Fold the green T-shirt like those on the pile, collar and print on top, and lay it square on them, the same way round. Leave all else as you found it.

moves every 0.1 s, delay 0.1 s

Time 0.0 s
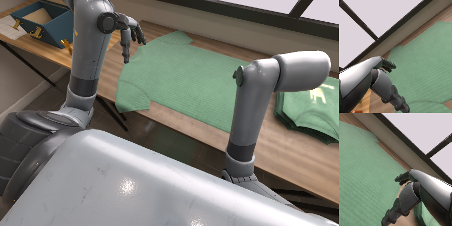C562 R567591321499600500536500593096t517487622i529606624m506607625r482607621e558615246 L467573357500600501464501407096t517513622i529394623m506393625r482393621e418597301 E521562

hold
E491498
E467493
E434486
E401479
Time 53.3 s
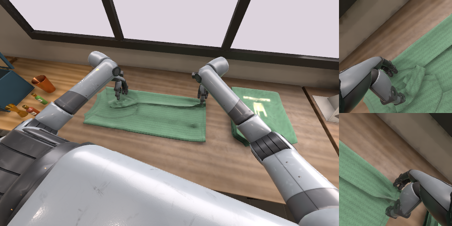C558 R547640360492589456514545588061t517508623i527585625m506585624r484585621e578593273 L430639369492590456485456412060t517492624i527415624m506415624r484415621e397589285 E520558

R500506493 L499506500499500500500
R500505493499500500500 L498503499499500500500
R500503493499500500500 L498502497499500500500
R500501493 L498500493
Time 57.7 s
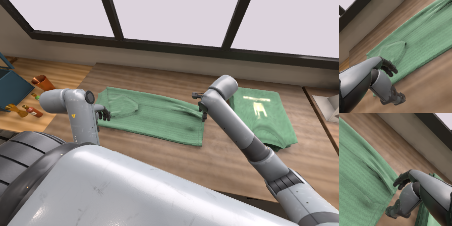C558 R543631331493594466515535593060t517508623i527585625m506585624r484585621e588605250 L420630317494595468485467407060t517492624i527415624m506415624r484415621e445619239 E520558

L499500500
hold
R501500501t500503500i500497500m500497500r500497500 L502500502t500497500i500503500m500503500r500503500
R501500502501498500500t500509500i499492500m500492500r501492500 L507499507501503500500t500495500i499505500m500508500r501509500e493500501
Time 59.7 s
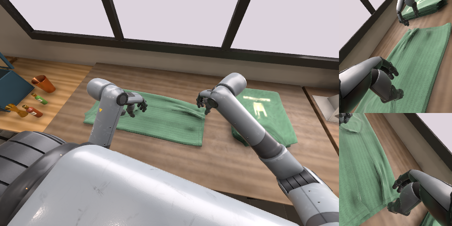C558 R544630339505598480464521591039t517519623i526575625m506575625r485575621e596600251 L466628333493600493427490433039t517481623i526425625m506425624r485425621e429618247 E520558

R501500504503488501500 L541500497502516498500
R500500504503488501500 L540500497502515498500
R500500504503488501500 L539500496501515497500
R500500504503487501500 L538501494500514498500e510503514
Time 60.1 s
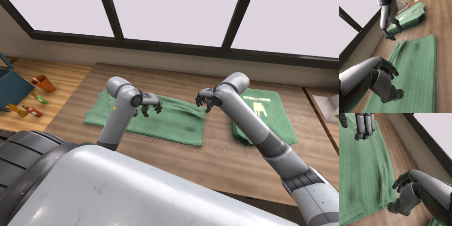C558 R544630341507599486448516584039t517519623i526575625m506575625r485575621e597599251 L483628332494600497413494451039t517481623i526425625m506425624r485425621e430619254 E520558

R501501504502485502500 L537501493500513498500
R501501503502484503500 L536502490501513498500
R500502503502484503500 L535503488501513498500
R499503503502484503500 L534504486500512498500
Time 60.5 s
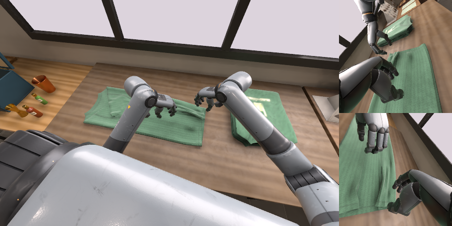C558 R544630343507599491430511570039t517519623i526575625m506575625r485575621e599597252 L499629328496600499405496470039t517481623i526425625m506425624r485425621e434620259 E520558

R499503503501484502500 L533503485500512498500
R500504504501484502500 L531504484500512498500e511502506
R499504503502485503500 L530505484500511498500e511502504
R499504502502486503500 L529505483500511499500e510501505
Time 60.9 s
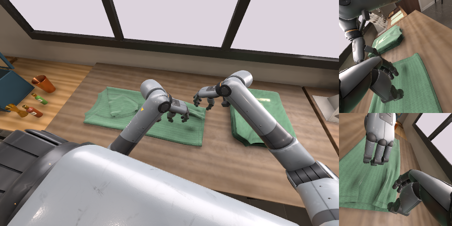C558 R544632344506600494416508554039t517519623i526575625m506575625r485575621e599595255 L512630322498600500401498486039t517481623i526425625m506425624r485425621e437620262 E520558

R499504502501486502500 L528505482500511499500
R499505502501487502500 L526505483500510498500e504500507
R499505502501488502500 L523505484500509498500e496498514
R500504502501489501500 L520505484500508499500e497498513
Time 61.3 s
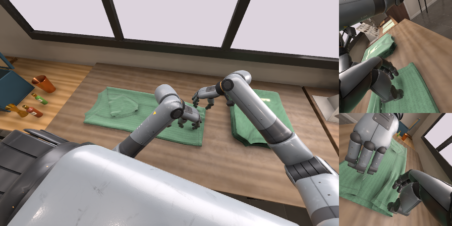C558 R543634345502600498406503533039t517519623i526575625m506575625r485575621e598593258 L526633314500600500400500503039t517481623i526425625m506425624r485425621e440620267 E520558

R499504502501490501500 L519504485500508499500
R499504501501491502500 L517504486500507499500
R499503501501492502500 L515503488500506499500
L509502492
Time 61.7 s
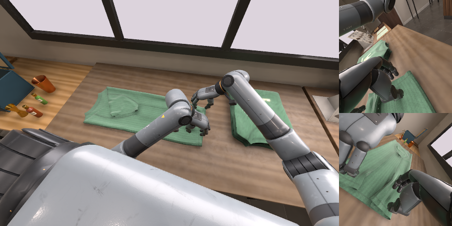C558 R543636346500600500402500519039t517519623i526575625m506575625r485575621e597592261 L534635308501600500401500514039t517481623i526425625m506425624r485425621e442620269 E520558

hold
hold
hold
hold
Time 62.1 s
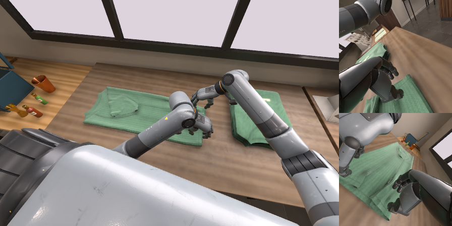C558 R543636346500600500401500517039t517519623i526575625m506575625r485575621e596592261 L535635307501600500401501516039t517481623i526425625m506425624r485425621e442620269 E520558

R501500500
R502500499 L501500500 B500500501
L501500500500501500500 B500500502
R501500499 L501499499 B500500505
R502500499 L501499499 B501500507
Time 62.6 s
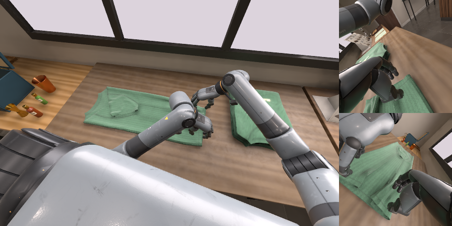C558 R543636346500600500401500517039t517519623i526575625m506575625r485575621e597592261 L536635307501600500401501517039t517481623i526425625m506425624r485425621e442620270 E520558

R503500498 L502500498 B501500509
R504500497500501499500 L503500498500501500500 B501500510
R506500496500502500500 L504500497500502500500 B501500512
R508500496500502500500 L505500496500502500500 B501500514
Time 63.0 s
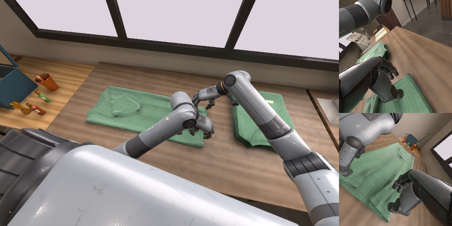C558 R545636344500600500402500518039t517519623i526575625m506575625r485575621e598593259 L537635306501600500402501518039t517481623i526425625m506425624r485425621e443620270 E520558

R509500495500502500500 L506500495500502500500 B501500515
R511500494500503500500 L507500495500503499500 B501500516
R512500493499503500500 L508500494500503499500 B502500517
R513499492499503500500 L509500493500503500500 B502500519
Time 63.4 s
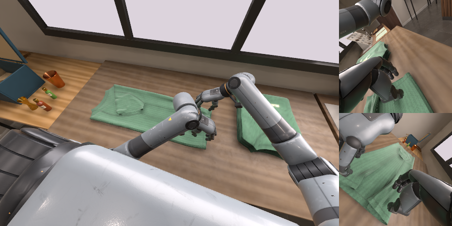C558 R549636342500600500402500522039t517519623i526575625m506575625r485575621e601593256 L539635304502600500402502522039t517481623i526425625m506425624r485425621e445620271 E520558

R514500492500504500500 L509500493500503500500 B502500520
R514500492500504500500 L509500493500504500500 B501500521
R516500490500504500500 L510499492500504500500 B501500522
R516500489500504500500 L511499491500504500500 B502500523
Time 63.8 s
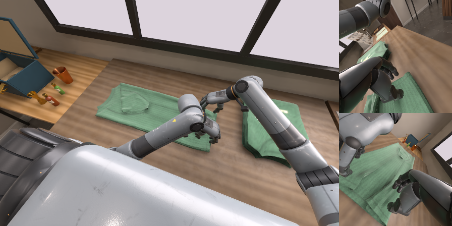C558 R555636339500600499404500526039t517519623i526575625m506575625r485575621e603593251 L543635301502600500403502526039t517481623i526425625m506425624r485425621e447620272 E520558

R517500489500504500500 L511500491500504500500 B502500523
R517500489500504500500 L511501491500504500500 B502500524
R517500487500504500500 L511500490500505500500 B502500524
R518500486500505500500 L512499489500505500500 B502500525
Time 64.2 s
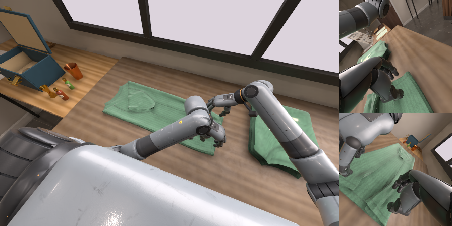C558 R563636334500600500406500533039t517519623i526575625m506575625r485575621e608593242 L548635296501600500406501533039t517481623i526425625m506425624r485425621e451619274 E520558

R518500486499505500500 L512499489500505500500e511500499 B502500524
R518500486499505500500 L511500489500505500500 B502500524
R517500486500505500500 L511500488500505500500 B502500524
R517500486500505500500 L511500488500504500500 B502500524
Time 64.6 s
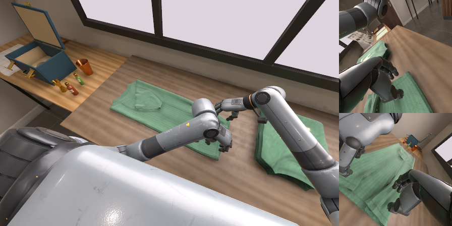C558 R570636328500600499408500539039t517519623i526575625m506575625r485575621e611593235 L553635292501600500408501539039t517481623i526425625m506425624r485425621e455619274 E520558

R516500485500504500500 L511500488500504499500 B502500524
R516500485500504500500 L511500488500505499500 B502500523
R516500485500505500500 L510499489500505500500 B502500523
R516500485500505500500 L509500488500505500500 B502500521
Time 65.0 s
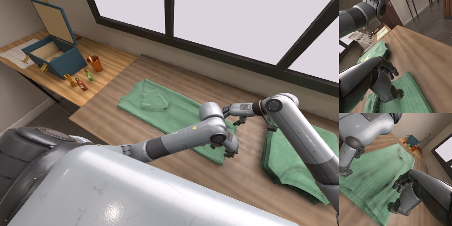C558 R578636321500600500411500546039t517519623i526575625m506575625r485575621e614591225 L558635286502600500411501546039t517481623i526425625m506425624r485425621e459618275 E520558

R515500485499504500500 L509500488499504500500 B502500520
R514500485499504500500 L509500489500504500500 B502500519
R512500486500504500500 L508500490500504500500 B502500519
R512500487500504500500 L507499490500504500500 B501500517
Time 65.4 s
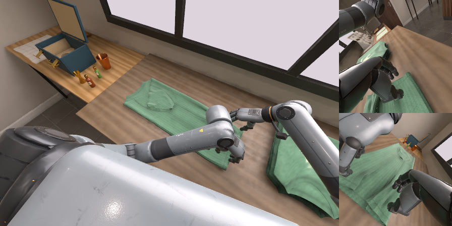C558 R584636315500600500415500552039t517519623i526575625m506575625r485575621e616589216 L562635281501600500415501552039t517481623i526425625m506425624r485425621e462618276 E520558

R511500488500504500500 L507499490500504500500 B501500515
R510500488500503500500 L506500490500504500500 B501500514
R510500489500503500500 L506500491500503500500 B501500512
R509500490500503500500 L505500493500502499500 B501500511
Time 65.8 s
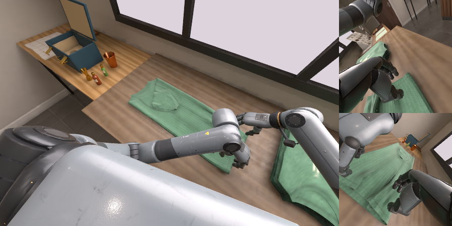C558 R589636310500600500418500557039t517519623i526575625m506575625r485575621e616587209 L565635277501600500418501557039t517481623i526425625m506425624r485425621e465617277 E520558

R507500491499502500500 L505500494500502499500 B501500509
R506500492499502500500 L504500494500502500500 B501500507
R505500493500502500500 L503500495500502500500 B500500505
R504500495 L502500496500502500500 B500500503
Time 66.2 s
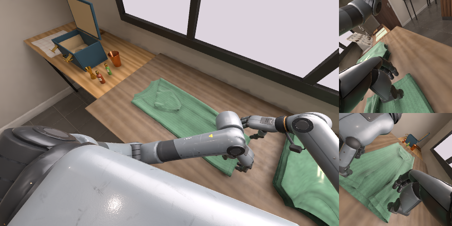C558 R592636306500600499420500560039t517519623i526575625m506575625r485575621e616585204 L567635275501600500420501559039t517481623i526425625m506425624r485425621e467617276 E520558

R503500496500501500500 L502500497
R502500497 L501499498500501500500
R502500498500501500500 L501500499
L501500499
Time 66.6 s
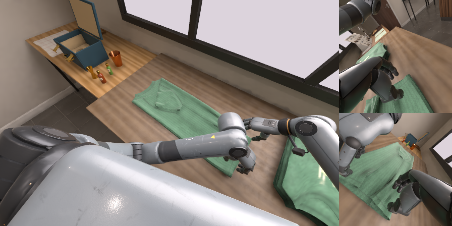C558 R593636304500600500420500561039t517519623i526575625m506575625r485575621e616585203 L568635273501600500421501561039t517481623i526425625m506425624r485425621e468617277 E520558

R501500499
hold
hold
hold
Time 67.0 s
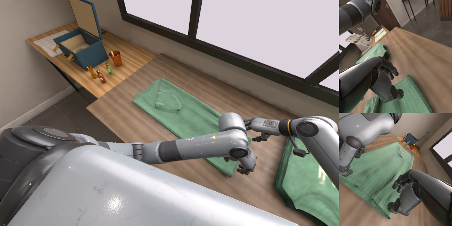C558 R594636304500600500421500561039t517519623i526575625m506575625r485575621e616585202 L568635273501600500421501561039t517481623i526425625m506425624r485425621e468616277 E520558

E496500
E477500
E446500
E413500
E388500
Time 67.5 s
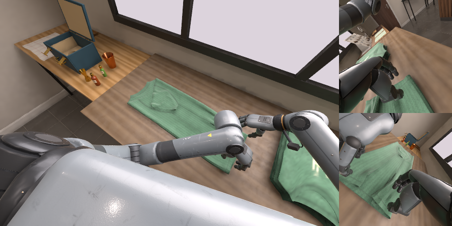C558 R584636315500600500414500550039t517519623i526575625m506575625r485575621e619585217 L562635281501600500414501550039t517481623i526425625m506425624r485425621e463616272 E513558

E380500
E390500
E418500
E452500
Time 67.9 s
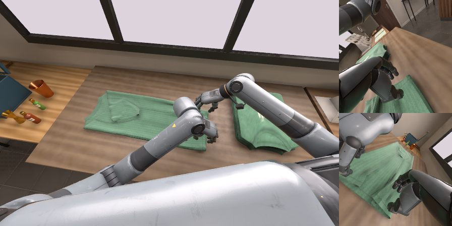C558 R535636344500600500400500504039t517519623i526575625m506575625r485575621e612585275 L532635305501600501400501504039t517481623i526425625m506425624r485425621e448616250 E485558

hold
hold
hold
hold
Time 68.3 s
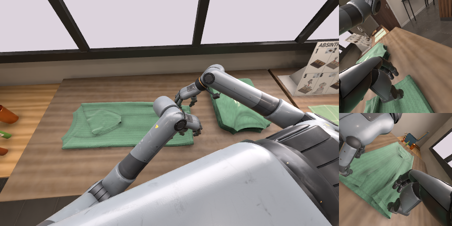C558 R522636348500600500400500493039t517519623i526575625m506575625r485575621e606585287 L524635308501600501400501493039t517481623i526425625m506425624r485425621e447616244 E478558

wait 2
R500503500 L500503500e496499502
R501506500 L501506500e493499503
R501509499 L501509500e491499503
R501510499 L500510499e490499503
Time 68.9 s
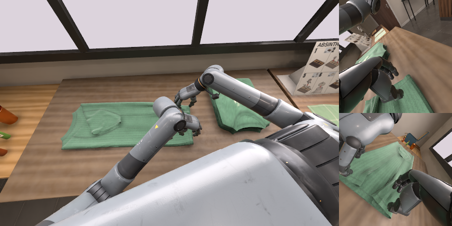C558 R522638348500600500400500493039t517519623i526575625m506575625r485575621e606585287 L524637308501600501400501492039t517481623i526425625m506425624r485425621e444616245 E478558

R501511499 L500511500e491498502
R501512499 L501512500e492498502
R501513499 L501513500e491498503
R501513500 L501512500e492498503
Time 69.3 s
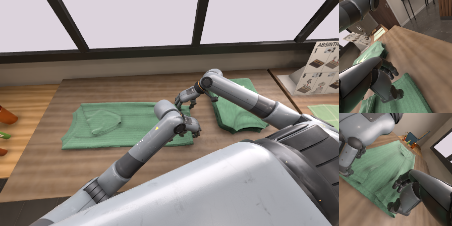C558 R522642347500600499400500492039t517519623i526575625m506575625r485575621e606587286 L524641308501600501400501492039t517481623i526425625m506425624r485425621e441616245 E478558

R501511500 L501511500e492498503
R501510499 L501511499e493498504
R501509499 L501509500e493498504
R501507500 L501507500e494497504
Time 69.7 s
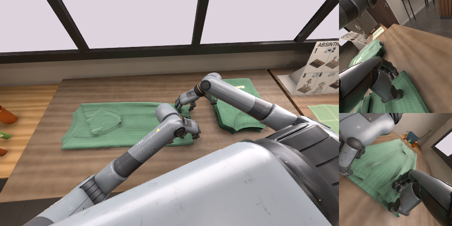C558 R523647347500600499400500492039t517519623i526575625m506575625r485575621e605588285 L524647308501600501400501492039t517481623i526425625m506425624r485425621e437614248 E478558

R501505500 Le496498502
hold
hold
Rm500501500
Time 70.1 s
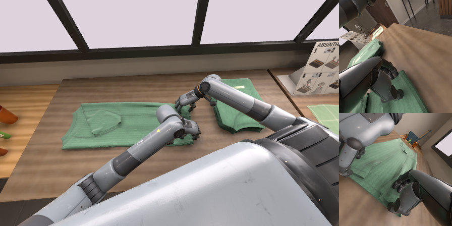C558 R523648348499600500400499492039t517519623i526575625m506574624r485575621e605589286 L525648308501600501400501492040t517481623i526425625m506425624r485425621e437614249 E478558

R501503500t500503500i500498500m500497500r500497500 L499501500t500497500i500502500m500503500r500503500
R500503500t500505500i500495500m500495500r500495500 L498501500t500495500i500505500m500505500r500505500e495499502
R498503500 L497501500e492497504
R497503500t500504500i500496500m500495500r500495500 L497501500i500505500m500505500r500505500e491496505
R498503500t500504500i500496500m500495500r500495500 L496501500t500496500i500505500m500505500r500505500e491496504
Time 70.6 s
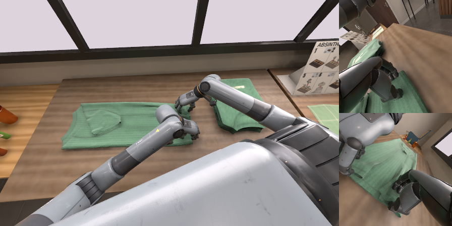C558 R522648347499600500400499492031t517523623i526571624m506570624r485570621e604589286 L524648308501600501400501492032t517478623i526429625m506429624r485429621e434613250 E478558

R498503500i500496500r500495500 L496501500r500505500e493498502
R497503500t500504500i500496500m500496500r500495500 L496502501t500497500i500505500m500505500r500505500
R497503500t500504500i500496500m500496500r500495500 L496502501t500497500i500505500m500505500r500505500
R497503501t500504500i500496500m500496500r500495500 L496501500i500505500m500505500r500505500
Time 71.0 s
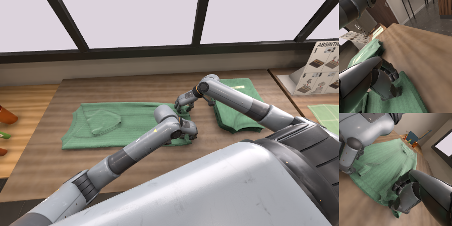C558 R521648347499600500400499492024t517525624i525567624m506566624r486565621e604589286 L523648308501600501400501492023t516474623i525434625m506434624r486434621e432612251 E478558

Rt500505500m500496501r500495500 Lt500498501i500505500m500505500r500505500
R500503500500500499500t500505500i500497501m500496501r500495500 Lt500498501i500505500m500505500r500505500
Rt500505500i500497501m500496501r500495500 Lt500497501i500505500m500505500r500505500
Rt500505500i500496500m500495500r500495500 Lt500495500i499506500m500505500r500505500
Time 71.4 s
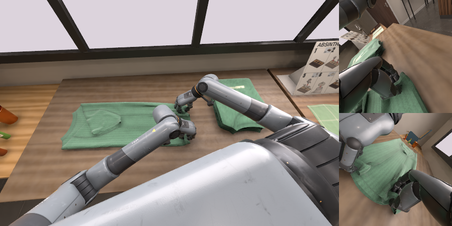C558 R520648347500600500400500492014t517531624i525562625m506561625r486559621e603590287 L522648308501600501400501492013t517470624i525440625m506441625r486441621e431612250 E478558

Rt500505500i499494500m500494500r500495500 L500502501t500494500i499506500m500505500r500505500
Rt500506500i499494500m500494500r500495500 Lt500493500i499507500m500506500r500505500
Rt500506500i499494500m500494500r500494500 Lt500498499i499508499m500506499r500505500
Rt500507499i499492499m500499499r501494500 Li499508498m500507499r500505500
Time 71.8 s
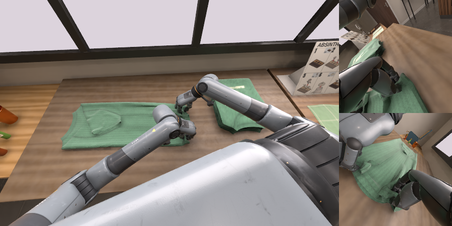C558 R520648347500600500400500492007t517534624i524558625m506557625r487553621e603590287 L522648308501600501400501492007t517468625i524444626m506445625r487446621e431612251 E478558

Rt500503499i499491499 Lt500496499i500506498m500505499r500505500
Rt500507498i500495498m500496498 Lt501489498i500505498m500502498
Rt501511497i500494497m500495499 Lt501485497i499507498m500502498
Rt501515496i499493497m500494499 Lt501484496
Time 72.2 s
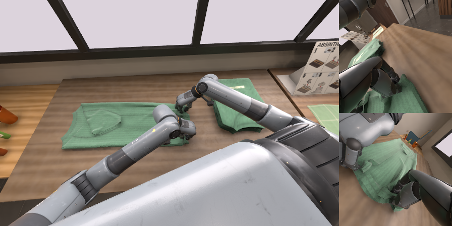C558 R520648347500600500400500492005t517534625i524555626m506555625r487548622e603590287 L522648308501600501400501492004t516469624i524448625m506447625r487451621e431612251 E478558

hold
Rm500495498
Li499508497m500504498
hold
R500500503t502521493i499488495m500493497 L499498501t502479493i499512495m500506497
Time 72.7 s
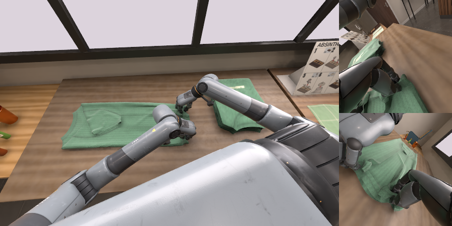C558 R520648347500600500400500492003t517535625i524555626m506555625r487548622e603590287 L522648308501600501400501492003t516467624i524448625m506447625r487451622e431612251 E478558

R498493506t503529488i499483493m500491496 L497490503t504470489i499517493m500508496e494496505
R495485508t503530487 L495482504t504470488e488490512
R493479508i499484493m500490495 L493478504i499518492m500509495e487488513
R491476507 L491476503t504471488i498519492e490491510
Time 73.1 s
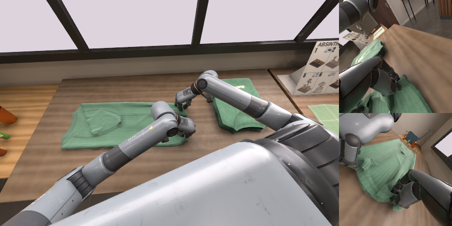C558 R518643350500600500400500492001t516536624i524554625m506555625r487549622e602588289 L520641309501600501400501492002t516465624i524447626m506447625r487451622e427609254 E478558

R489474506 L490474503
R487474505 L487473503
R484473505 L485472502t504470488
R481471503 L481472502
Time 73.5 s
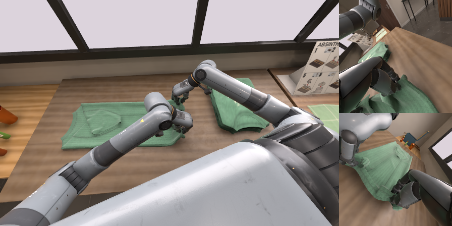C558 R513633352500600500400500492001t517536624i524554625m506555625r487549622e601587293 L515631310501600501400501492002t516466624i524447626m506447625r487451622e424607256 E478558

R478470502 L478471502
R476470501 L476471501
R474470501 L475471501
R472471501 L473471501
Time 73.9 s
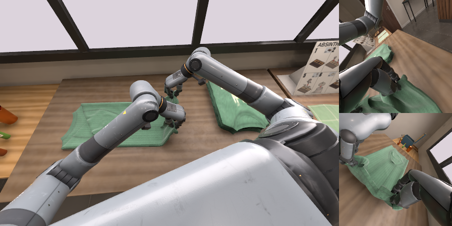C558 R502618353501600500400501492001t517536624i524554625m506555625r487549622e595585303 L504617311502600501400502492002t516465624i524447626m506447625r487451622e417603257 E478558

R471472501 L471472501
R470473500 L470474500e488494498
R470475500 L470475500
R470476500 L471477499
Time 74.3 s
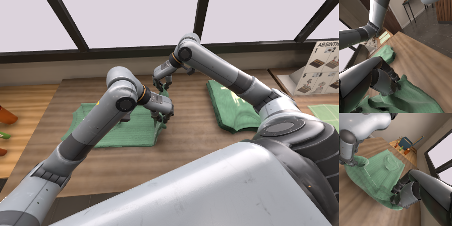C558 R490606353501600500400501492001t517536624i524554625m506555625r487549622e586583312 L491605311502600501400502492002t516465624i524447626m506447625r487451622e411600256 E478558

R470478500 L470479499
R470479500 L470480499
R469480500 L470481499
R469482499 L470483500
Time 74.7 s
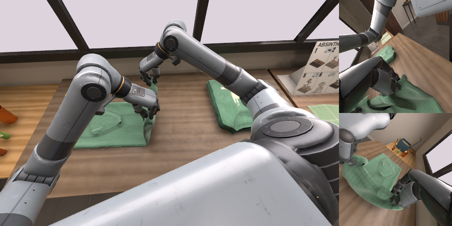C558 R476597353501600500400501492001t517536624i524554625m506555625r487549622e575581320 L478596310502600501400502492002t516465624i524447626m506447625r487451622e405597254 E478558

R470483499 L470484500
R471485499 L471485499e480485493
R472486498 L472487499e479483492
R473488498 L473488499
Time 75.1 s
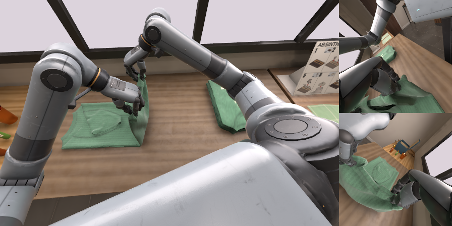C558 R464591353501600499400501492001t517536624i524554625m506555625r487549622e563578325 L466590310501600501400501492002t516465624i524447626m506447625r487451622e398592251 E478558

R475489498 L475489498e486490493
R477491499 L477491499e482485492
R479492498 L479493500e484485492
R486494499 L486495500
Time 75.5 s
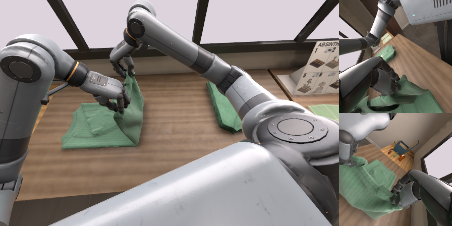C558 R454587353501600500400501492001t516536624i524554625m506555625r487549622e556575328 L457586310501600501400501492002t516465624i524447626m506447625r487451622e393587249 E478558

L494498500
hold
R501500500
hold
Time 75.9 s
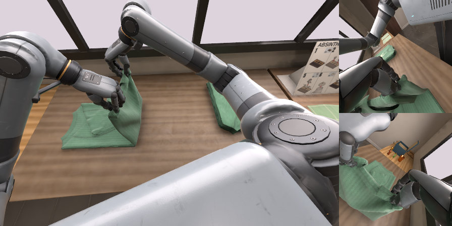C558 R452586352500600500400500492001t516536624i524554625m506555625r487549622e552574328 L454585310501600501400501492002t516465624i524447626m506447625r487451622e390585247 E478558

hold
hold
R499499498 L500500499
hold
